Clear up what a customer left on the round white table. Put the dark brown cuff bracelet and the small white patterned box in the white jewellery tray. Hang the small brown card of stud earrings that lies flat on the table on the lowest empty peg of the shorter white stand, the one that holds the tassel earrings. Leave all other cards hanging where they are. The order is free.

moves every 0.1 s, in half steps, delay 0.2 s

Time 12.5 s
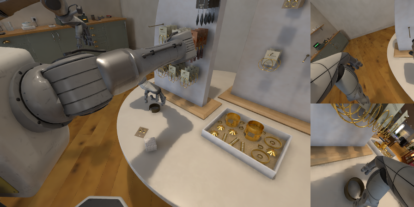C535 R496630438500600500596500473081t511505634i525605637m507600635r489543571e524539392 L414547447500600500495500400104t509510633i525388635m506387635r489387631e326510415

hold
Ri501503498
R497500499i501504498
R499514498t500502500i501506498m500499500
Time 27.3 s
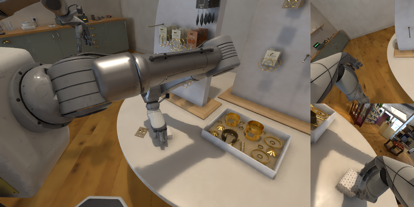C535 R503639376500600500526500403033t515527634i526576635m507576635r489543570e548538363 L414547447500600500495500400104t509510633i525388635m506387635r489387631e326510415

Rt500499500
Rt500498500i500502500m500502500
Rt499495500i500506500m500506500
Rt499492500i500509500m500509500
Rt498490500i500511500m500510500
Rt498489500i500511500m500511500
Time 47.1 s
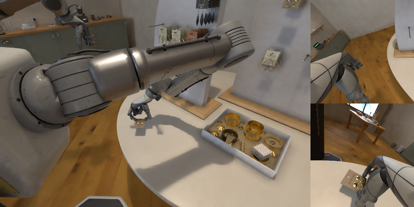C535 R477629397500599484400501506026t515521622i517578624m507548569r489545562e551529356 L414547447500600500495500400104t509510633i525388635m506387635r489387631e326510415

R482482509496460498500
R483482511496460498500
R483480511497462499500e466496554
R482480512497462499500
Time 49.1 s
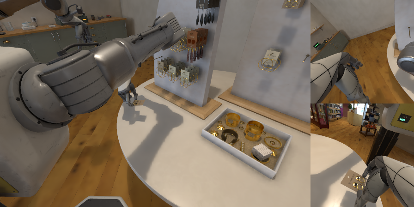C535 R470614417534594492477501403026t515521622i517578624m507548569r489545562e512526400 L414547447500600500495500400104t509510633i525388635m506387635r489387631e327509415

R504492531502464484500e441488527
R505492533502464482500
R505492533502464482500
R506492534502464482500
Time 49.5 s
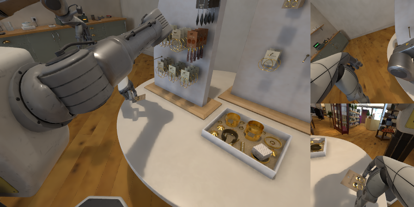C535 R471613424544590502503501400026t515521622i517578624m507548569r489545562e501523406 L414547447500600500495500400104t509510633i525388635m506387635r489387631e327509415

R504492536504466481500
R505492537507466478500
R505492537509468477500
R508492538511470476500
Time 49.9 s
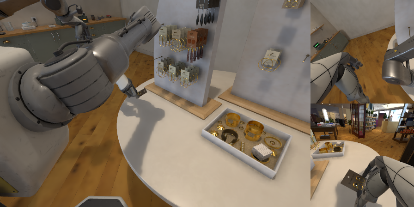C535 R473612433553583516528501404026t515521622i517578624m507548569r489545562e491521409 L414547447500600500495500400104t509510633i525388635m506387635r489387631e326509415

R508492538512472475500
R507494541514472474500
R507494543517474475500
R509494542518478473500
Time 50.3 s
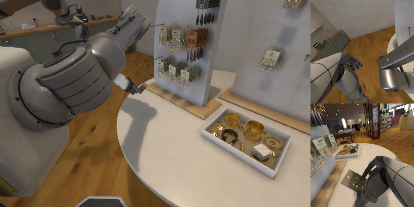C535 R475610442561572534548501412026t515521622i517578624m507548569r489545562e481520412 L414547447500600500495500400104t509510633i525388635m506387635r489387631e326509415

R509494542520480472500
R510494544522482471500
R510494544522484471500
R510496544525488472500
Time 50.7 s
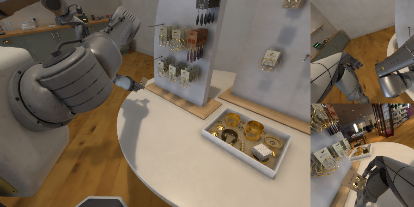C535 R477608452567554552561500421026t515521622i517578624m507548569r489545562e472521413 L414547447500600500495500400104t509510633i525388635m506387635r489387631e326509415

R509496542526490474500
R509498535522492476500
R506498527517494482500
R505498518513496487500
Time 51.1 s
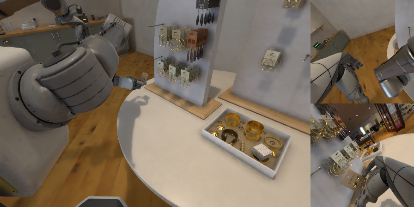C535 R479606462570531564567500426026t515521622i517578624m507548569r489545562e463526414 L414547447500600500495500400104t509510633i525388635m506387635r489387631e326509415

R504498509509496492500
R504498502
hold
hold
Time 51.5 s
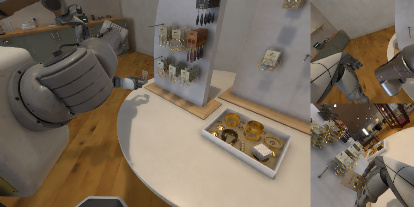C535 R480606466571520568569500428026t515521622i517578624m507548569r489545562e458531414 L414547447500600500495500400104t509510633i525388635m506387635r489387631e326509415

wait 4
R503500498
hold
R501498497
hold
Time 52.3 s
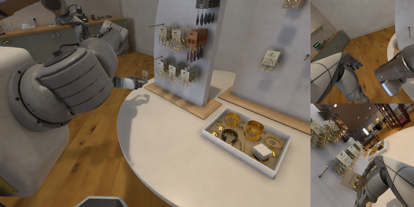C535 R481606466571520568569500428026t515521622i517578624m507548569r489545562e458531415 L414547447500600500495500400104t509510633i525388635m506387635r489387631e326509415

hold
hold
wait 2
R503492501
R507482503
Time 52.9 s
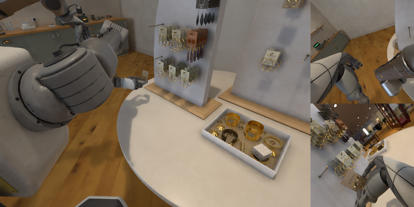C535 R481606466571520568569500428026t515521622i517578624m507548569r489545562e458531415 L414547447500600500495500400104t509510633i525388635m506387635r489387631e326509415

R512468507
R515460509
R519454511
R517454511
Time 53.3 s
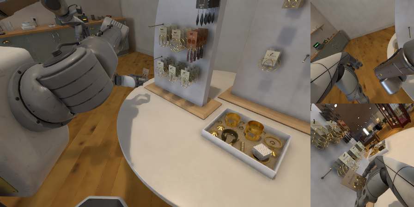C535 R482601468571520568570500428026t515521622i517578624m507548569r489545562e460528414 L414547447500600500495500400104t509510633i525388635m506387635r489387631e326509415

R513462508
R508476504
R504488502
hold
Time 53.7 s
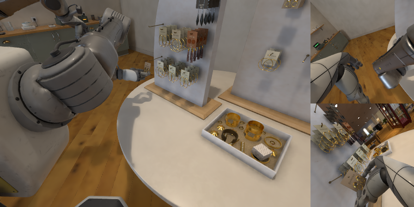C535 R485594470571520568569500428026t515521622i517578624m507548569r489545562e462521414 L414547447500600500495500400104t509510633i525388635m506387635r489387631e326509415

R501498497
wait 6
R500494500
R502488503
R504480507
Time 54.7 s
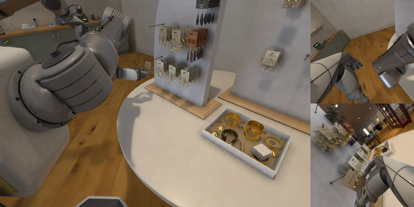C535 R486593470571520568569500428026t515521622i517578624m507548569r489545562e463520414 L414547447500600500495500400104t509510633i525388635m506387635r489387631e326509415

R504478507
R506484506
R507490503
R507496500
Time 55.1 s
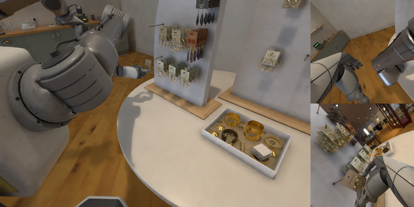C535 R486590472571520568569500428026t515521622i517578624m507548569r489545562e463518414 L414547447500600500495500400104t509510633i525388635m506387635r489387631e326509415

R506498498
R506500498
R504500499
R504500499
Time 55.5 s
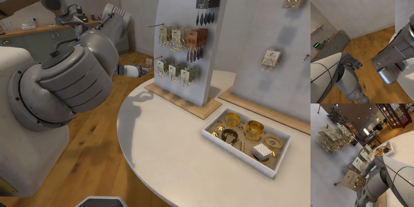C535 R488589473571520568569500428026t515521622i517578624m507548569r489545562e464518414 L414547447500600500495500400104t509510633i525388635m506387635r489387631e326509415

hold
hold
Rt500505499
Rt500504499i500496499m500500502r500500501
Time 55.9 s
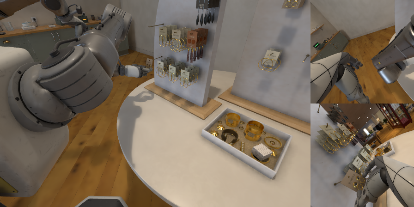C535 R488589473571520568569500428026t515521622i517578624m507548569r489545562e464518414 L414547447500600500495500400104t509510633i525388635m506387635r489387631e326509415

Rr500500502
Rm500499503
R502498499r500499502
hold
R504500499
R506502501t501505499i501495498r500500499
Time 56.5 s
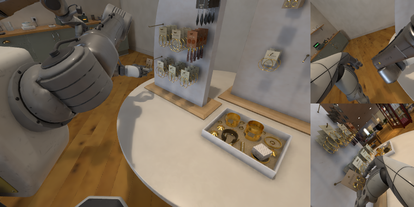C535 R488589473571520568569500428025t515521622i517578624m507547573r489545565e464518414 L414547447500600500495500400104t509510633i525388635m506387635r489387631e326509415

R507502503t501506499m500501499r500501498
R504500502i501494498m500501498
R504500502r500501498
R504498502m500500498
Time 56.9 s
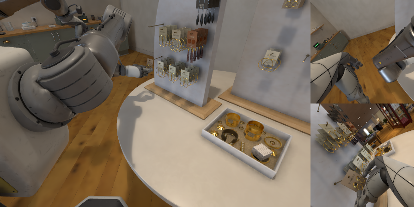C535 R489590474571520568569500428026t515521622i517578624m506548572r489545564e465519414 L414547447500600500495500400104t509510633i525388635m506387635r489387631e326509415

R506498501
hold
hold
hold
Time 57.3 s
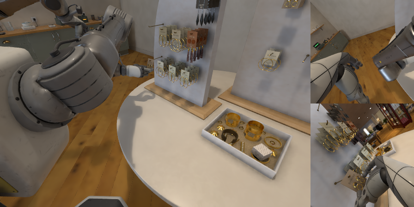C535 R490590475571520568569500428026t515521622i517578624m507548570r489546562e465519414 L414547447500600500495500400104t509510633i525388635m506387635r489387631e326509415

R503498501
R504498502
R508498504
R510496508
R511496510
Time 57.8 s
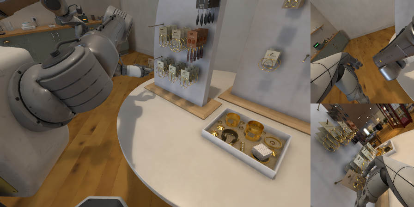C535 R491590475571520568569500428026t515521622i517578624m507548570r489546562e465520414 L414547447500600500495500400104t509510633i525388635m506387635r489387631e326509415

R510498508
R507498503
R504496502
R502496499
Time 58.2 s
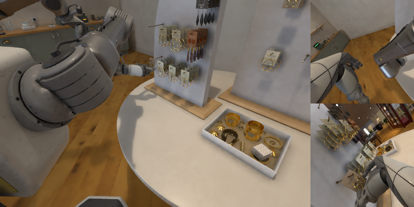C535 R493590477571520568569500428026t515521622i517578624m507548570r489546562e466520414 L414547447500600500495500400104t509510633i525388635m506387635r489387631e326509415

hold
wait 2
R497498499t500506499i500495499m500500501
Rt500503499i500499499m500499504r500499504
R497498499t500499500i500503500m500500507r500499506
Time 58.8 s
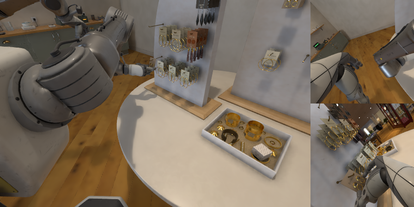C535 R493590478571520568569500428026t515521622i517578624m507548570r489546562e466520414 L414547447500600500495500400104t509510633i525388635m506387635r489387631e326509415

Rt500498500i500504500m500500507r500499506
Rt499497500i499504500m500500506r500499505
Rr500499504
R497498495t500499500m500500502
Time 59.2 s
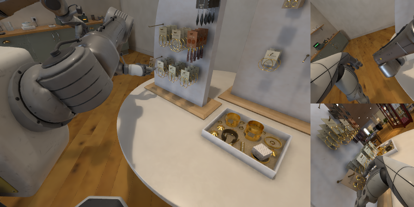C535 R493590478571520568569500428027t515521622i517580623m507547576r489545568e466521414 L414547447500600500495500400104t509510633i525388635m506387635r489387631e326509415

R492498491m500500501
R483498485
R477498479
R471504474500498500500
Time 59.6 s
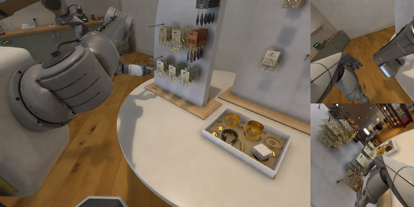C535 R492590478571520568569500428030t514519622i516583623m506547580r489544571e465520414 L414547447500600500495500400104t509510633i525388635m506387635r489387631e326509415

R467510469498494501500
R462522460495490503500
R458532454494486506500
R456536452494484506500e478502500
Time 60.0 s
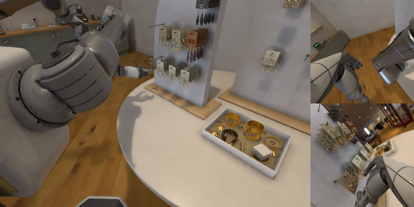C535 R487591473569520569571500430030t514519622i516583623m506547580r489544571e463519414 L414547447500600500495500400104t509510633i525388635m506387635r489387631e326509415

R459534455494484506500
R468526466495488503500
R480516477497492502500
R492508488
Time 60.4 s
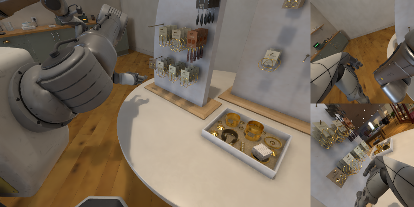C535 R477599464560526576579500438030t514519622i516583623m506547580r489544571e460518414 L414547447500600500495500400104t509510633i525388635m506387635r489387631e326510415

hold
hold
R501496497498500501500
hold
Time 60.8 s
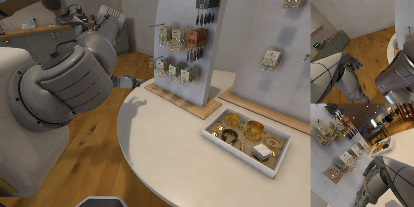C535 R475601461557527578581500441030t514519622i516583623m506547580r489544571e459519414 L414547447500600500495500400104t509510633i525388635m506387635r489387631e326510415

hold
hold
hold
hold
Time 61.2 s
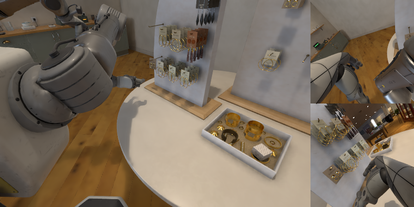C535 R475601461557528577581500441030t514519622i516583623m506547580r489544571e459518414 L414547447500600500495500400104t509510633i525388635m506387635r489387631e326510415

hold
hold
hold
hold
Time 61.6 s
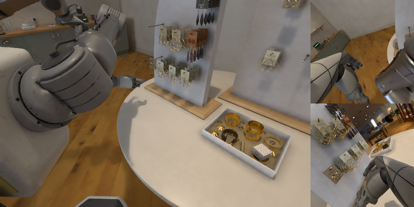C535 R475601461557528577581500441030t514519622i516583623m506547580r489544571e459518414 L414547447500600500495500400104t509510633i525388635m506387635r489387631e326510415

hold
hold
hold
hold
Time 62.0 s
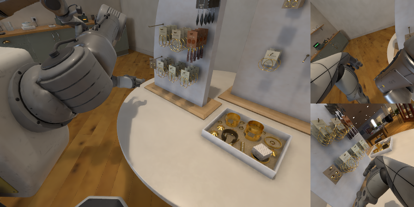C535 R475601461557528577581500441030t514519622i516583623m506547580r489544571e459518414 L414547447500600500495500400104t509510633i525388635m506387635r489387631e326510415

hold
hold
hold
hold
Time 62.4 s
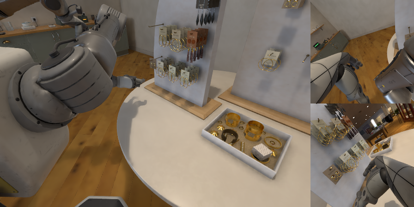C535 R475601461557528577581500441030t514519622i516583623m506547580r489544571e459518414 L414547447500600500495500400104t509510633i525388635m506387635r489387631e326510415

hold
hold
hold
hold
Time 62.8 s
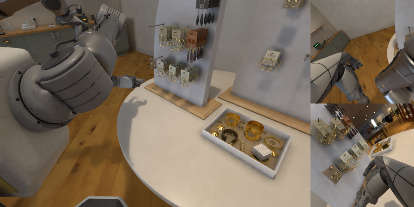C535 R475601461557528577581500441030t514519622i516583623m506547580r489544571e459518414 L414547447500600500495500400104t509510633i525388635m506387635r489387631e326510415

hold
hold
hold
hold
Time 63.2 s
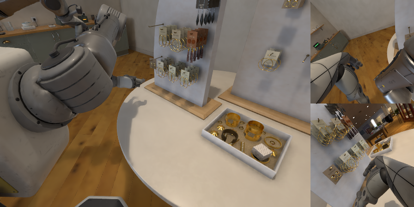C535 R475601461557528577581500441030t514519622i516583623m506547580r489544571e459518414 L414547447500600500495500400104t509510633i525388635m506387635r489387631e326510415

done
